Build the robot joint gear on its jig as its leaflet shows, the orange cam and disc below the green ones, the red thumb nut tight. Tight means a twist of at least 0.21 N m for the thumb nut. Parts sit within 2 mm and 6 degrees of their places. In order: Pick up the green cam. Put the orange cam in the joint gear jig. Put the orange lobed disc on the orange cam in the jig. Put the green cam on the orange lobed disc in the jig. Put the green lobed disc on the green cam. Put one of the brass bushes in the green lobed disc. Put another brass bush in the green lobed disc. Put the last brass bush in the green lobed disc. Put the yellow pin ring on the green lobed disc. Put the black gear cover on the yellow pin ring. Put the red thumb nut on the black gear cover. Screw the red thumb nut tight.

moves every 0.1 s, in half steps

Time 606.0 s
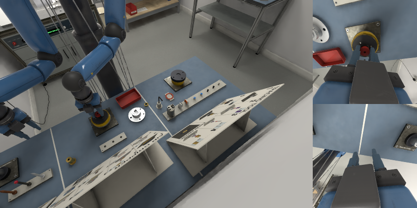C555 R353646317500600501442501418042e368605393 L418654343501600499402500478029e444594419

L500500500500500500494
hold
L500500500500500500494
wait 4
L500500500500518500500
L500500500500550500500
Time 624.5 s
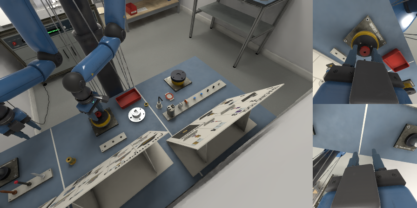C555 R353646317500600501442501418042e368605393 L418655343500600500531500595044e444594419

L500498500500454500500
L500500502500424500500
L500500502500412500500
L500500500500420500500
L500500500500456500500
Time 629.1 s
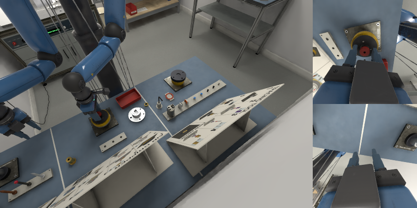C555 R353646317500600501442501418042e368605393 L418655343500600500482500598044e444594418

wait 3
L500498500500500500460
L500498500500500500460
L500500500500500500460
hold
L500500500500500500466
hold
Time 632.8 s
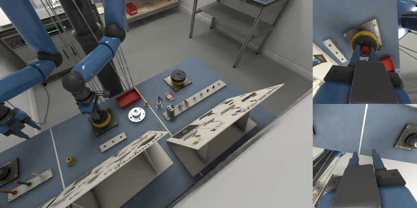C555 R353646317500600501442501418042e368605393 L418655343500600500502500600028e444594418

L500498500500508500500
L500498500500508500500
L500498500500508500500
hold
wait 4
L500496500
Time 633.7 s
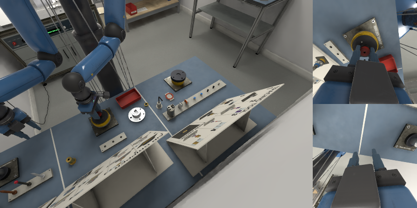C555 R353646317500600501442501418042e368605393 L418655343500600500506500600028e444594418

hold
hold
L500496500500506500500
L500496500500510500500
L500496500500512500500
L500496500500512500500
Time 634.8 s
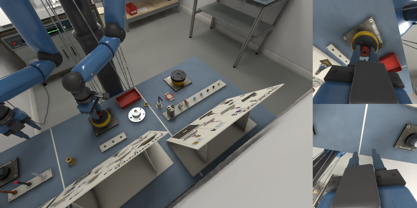C555 R353646317500600501442501418042e368605393 L418655343500600500517500599028e444594418

hold
L500498500500506500500
hold
L500498500500504500500
L500498500500506500500
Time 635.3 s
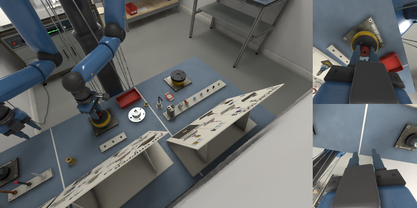C555 R353646317500600501442501418042e368605393 L418655343500600500520500598028e444594418

L500498500500506500500
L500498500500506500500
hold
L500498500500506500500
hold
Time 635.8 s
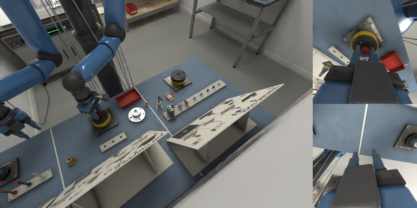C555 R353646317500600501442501418042e368605393 L418655343500600500523500597028e444594418

L500496500500506500500
hold
L500496500500506500500
hold
L500496500500506500500
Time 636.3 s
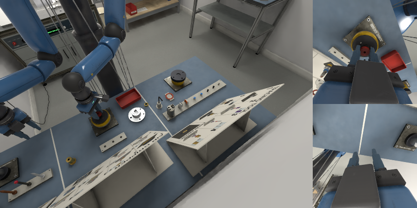C555 R353646317500600501442501418042e368605393 L418655343500600500526500596028e444594418

hold
L500498500500504500500
L500498500500506500500
hold
L500498500500506500500
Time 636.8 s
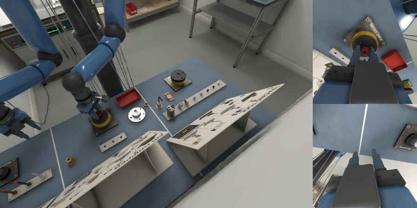C555 R353646317500600501442501418042e368605393 L418655343500600500529500596028e444594418

L500498500500506500500
L500498500500506500500
L500500500500500500500
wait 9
L500500500500502500500
L500500500500504500500
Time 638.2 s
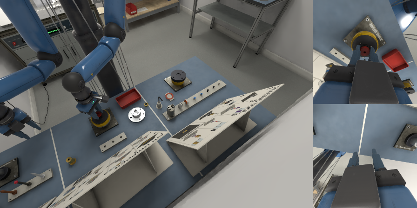C555 R353646317500600501442501418042e368605393 L418655343500600500531500595028e444594418

hold
hold
hold
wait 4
L500500500500506500500
L500500500500508500500
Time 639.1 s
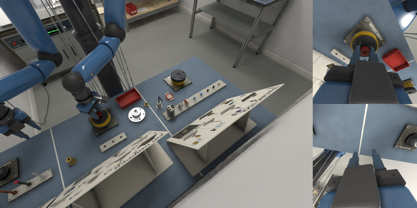C555 R353646317500600501442501418042e368605393 L418655343500600500533500594028e444594418

hold
hold
L500500500500502500522
hold
hold
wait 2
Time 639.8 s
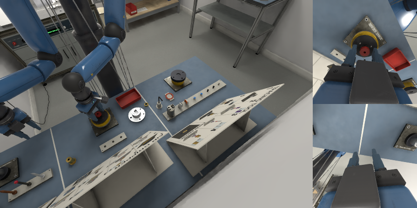C555 R353646317500600501442501418042e368605393 L418655343500600500535500594050e444594418

L500500500
hold
hold
L500494500
L500488500
L502478500
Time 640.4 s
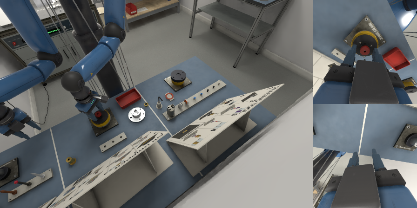C555 R353646317500600501442501418042e368605393 L418653343500600500535500594050e444594418

L504468501
L509462506
L518462513500500500504
L527472519
L532482524500500500511
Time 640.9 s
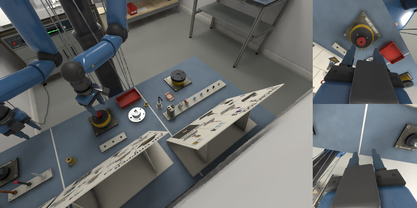C555 R353646317500600501442501418042e368605393 L423644346500600500535500594060e446595421

L539488530
L545490533500500500507
L549490533
L552490536500500500506
L554494539
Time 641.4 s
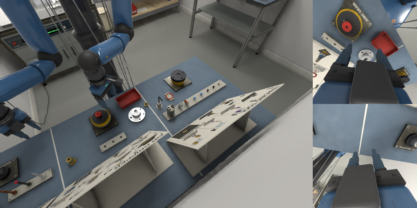C555 R353646317500600501442501418042e368605393 L436641355500600499535501594074e452600431

L558496539502500498507
L562496540
L561496542500500500507
L559496542
L554496539500500498506
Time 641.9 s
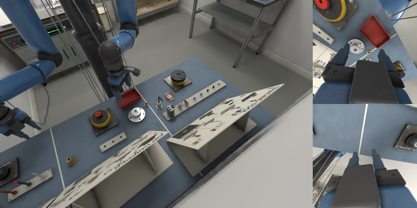C555 R353646317500600501442501418042e368605393 L453640367500600499535501594094e457603443

L546498535
L541500530
L531500520
L518500512
L507498505
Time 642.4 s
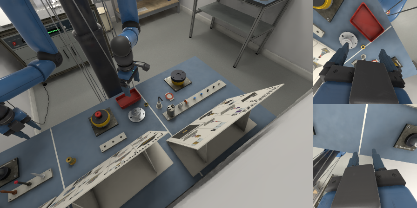C555 R353646317500600501442501418042e368605393 L461640373500600500535500594094e459604449

L502498500500500500500
L500500500
L500500500
hold
hold
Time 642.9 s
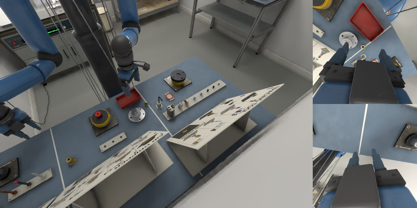C555 R353646317500600501442501418042e368605393 L461640373500600500535500594094e459604449

hold
hold
hold
hold
hold
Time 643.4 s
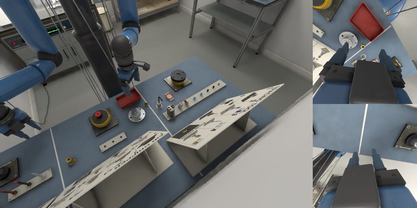C555 R353646317500600501442501418042e368605393 L461640373500600500535500594094e459604449

done
